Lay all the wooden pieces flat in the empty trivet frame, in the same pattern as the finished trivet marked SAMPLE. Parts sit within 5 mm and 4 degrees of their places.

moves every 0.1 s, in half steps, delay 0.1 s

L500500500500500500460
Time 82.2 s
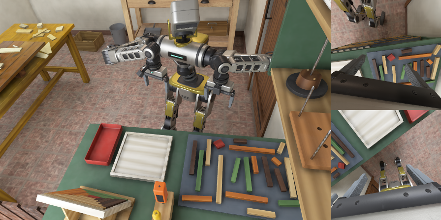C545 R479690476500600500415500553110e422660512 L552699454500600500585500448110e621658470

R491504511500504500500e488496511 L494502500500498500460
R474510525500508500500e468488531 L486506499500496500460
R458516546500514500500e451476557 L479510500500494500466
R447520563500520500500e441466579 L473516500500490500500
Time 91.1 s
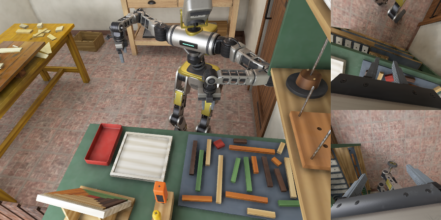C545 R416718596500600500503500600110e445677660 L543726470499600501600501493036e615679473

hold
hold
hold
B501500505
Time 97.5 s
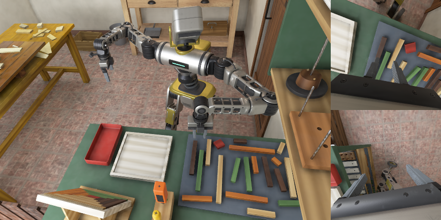C545 R400718554500600500507500600110e434677619 L522726424500600500599500489036e591678422

B500500439
B500500445
B500500457
B500500473
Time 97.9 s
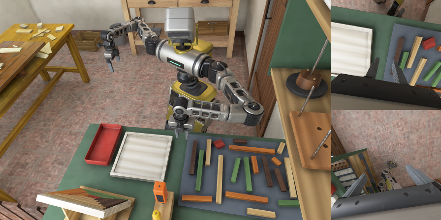C545 R406718575500600500524500597110e450677633 L502726425500600500596500471036e572678412

hold
R499500499 L503500500
hold
hold
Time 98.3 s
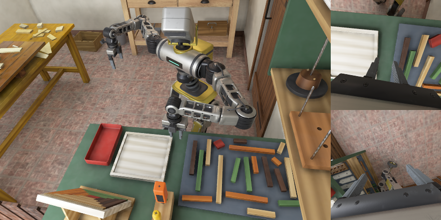C545 R407718578500600500527500596110e451677634 L500726426500600500595500468036e570678411

hold
L516506485500498500503
L535510467
L553516451500496500495
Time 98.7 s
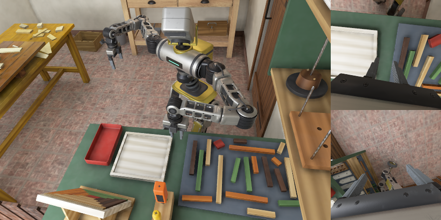C545 R407718578500600500527500596110e451677634 L502727424500600500595500469039e575679413

L564520440500496500500
L573522441500496500500
L574520442500494500500
L571522442500494500500
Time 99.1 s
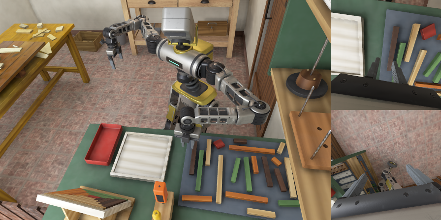C545 R407718578500600500527500596110e451677634 L517731411500600501596500472034e590679420

L570522443499496499500
L569522442499496499500
L569522442500494500500
L570522440500494500500
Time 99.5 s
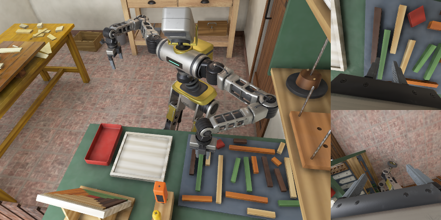C545 R407718578500600500527500596110e451677634 L532736398500600501597500476034e600679427

L567522440499496499500
L554518452499496499500
L537510467
L519504483
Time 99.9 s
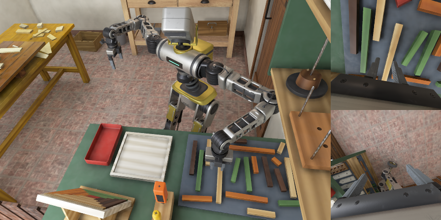C545 R407718578500600500527500596110e451677634 L546741387500600501598500479034e603678430

hold
hold
hold
L499518499
L499534496
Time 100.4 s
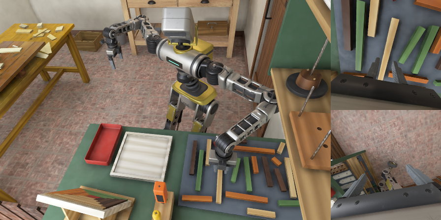C545 R407718578500600500527500596110e451677634 L547741385500600500598500479034e603678429

L500540494
L500538497499498501500
L501532499
L501526499
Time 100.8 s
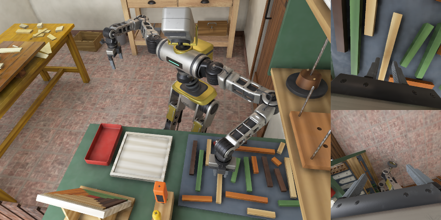C545 R407718578500600500527500596110e451677634 L547750384500600500598500480034e602679428

L500518497
L500512497
L501506499
hold
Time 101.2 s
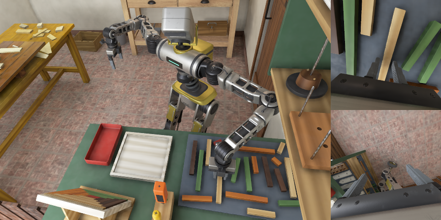C545 R407718578500600500527500596110e451677634 L547754384500600500598500480034e601679428

hold
hold
L500502500
L500504500500500500478
hold
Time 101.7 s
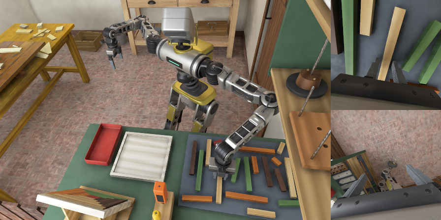C545 R407718578500600500527500596110e451677634 L547754384500600500598500480027e601679428

hold
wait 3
L500494500
L499488499
L500476497
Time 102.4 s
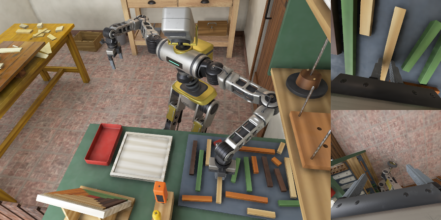C545 R407718578500600500527500596110e451677634 L547753384500600500598500480021e601679428

L497468497500498500500
L483466502500492500500
L464470505500482500500
L444474507500472500500
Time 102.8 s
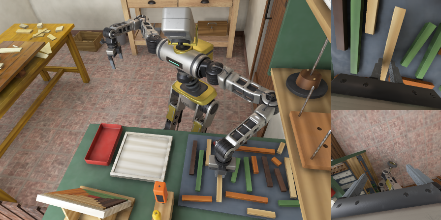C545 R407718578500600500527500596110e451677634 L545747384500600499599500485021e600679427

L429478504500466500500
L420486507500464500500
L417492509500464500500e446504463
L419494511500464500500e443500465
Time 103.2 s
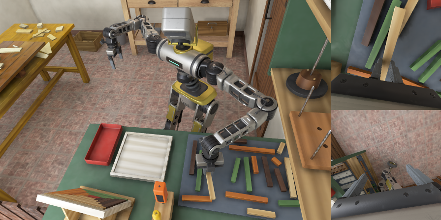C545 R407718578500600500527500596110e451677634 L529743385500600500599500511021e590681420

L417496512500462500500
L418500514501462501500
L420500512500464503500
L420500509499464501500
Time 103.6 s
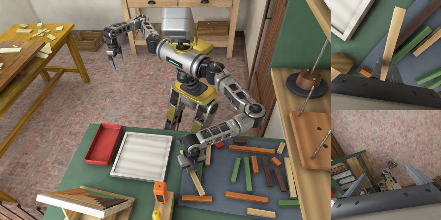C545 R407718578500600500527500596110e451677634 L511742388500600500592500538021e576682413

L420500507500462500500
L420500507500462500500
L420500507499462501500
L422500505499464501500
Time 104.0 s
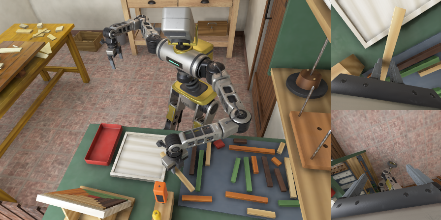C545 R407718578500600500527500596110e451677634 L493742390500600500577500563021e560684410

L420500507500464500500
L419500508500464500500e421496501
L419500511499464501500
L421500511499462501500
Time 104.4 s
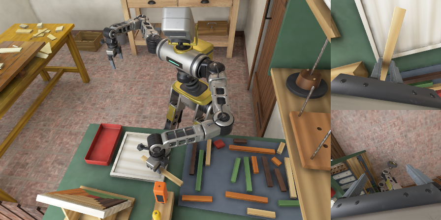C545 R407718578500600500527500596110e451677634 L475742391500600500557500583021e542684410

L421504511500462500500
L420506509500464500500
L423508507499466501500
L440510505499472501500
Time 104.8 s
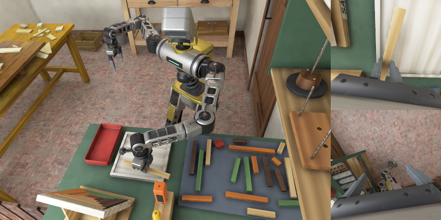C545 R407718578500600500527500596110e451677634 L457743394501600500531499595021e523685415

L460512503499480501500
L480508502
L496502501500498500500
L500500500
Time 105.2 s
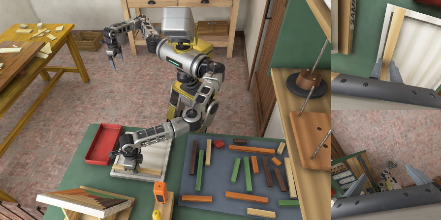C545 R407718578500600500527500596110e451677634 L449745394500600500518500598021e517686418

hold
hold
L499508501499500499500
L499518501499500496500
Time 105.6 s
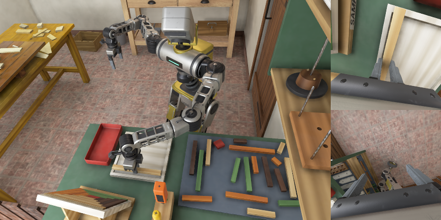C545 R407718578500600500527500596110e451677634 L449746394501600500518500598021e517686418

L500520500500500494500
L501516499499500496500
L503512500
L503508500499502499500
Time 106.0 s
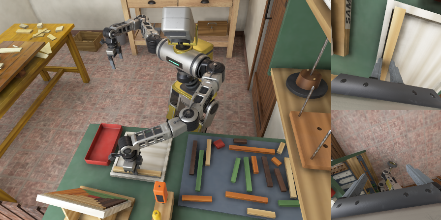C545 R407718578500600500527500596110e451677634 L449750394504600499518500598021e515688420

L503504500
hold
hold
hold
L497500500501498499500
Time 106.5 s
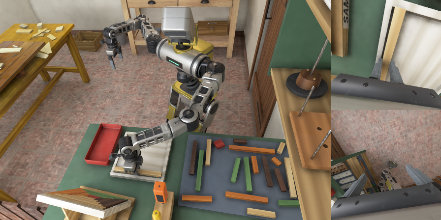C545 R407718578500600500527500596110e451677634 L450750395504600499519500598021e515688420

L497502500
L499502501500500503500
L500504500500500506500
L501504499502500506500
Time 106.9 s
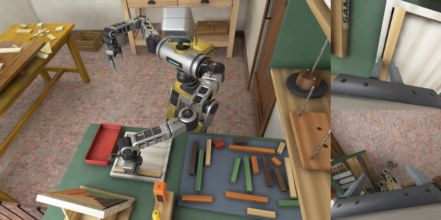C545 R407718578500600500527500596110e451677634 L449751395503600499518500598021e515688419

L503506500502500506500
L501506499
L501508499
L502506496
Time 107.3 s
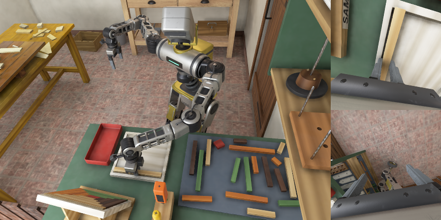C545 R407718578500600500527500596110e451677634 L449752394500600500518500598021e517689419

L502504493
L502504493
hold
hold
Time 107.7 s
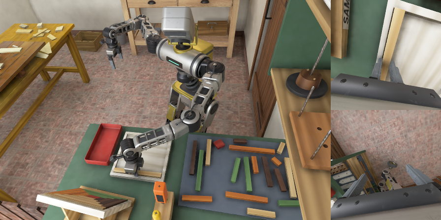C545 R407718579500600500527500596110e451677634 L449752394500600501518499598021e516689419

L502504496499500499515
L502504496499500499509
hold
L500500500
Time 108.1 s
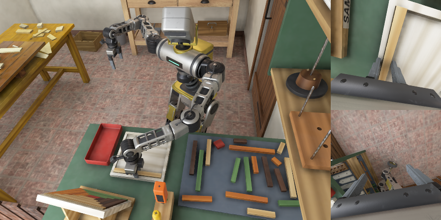C545 R407718578500600500527500596110e451677634 L450753393501600500518500598030e516689419

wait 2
L501494501
L501486501
L501476501
L503472503500500500504
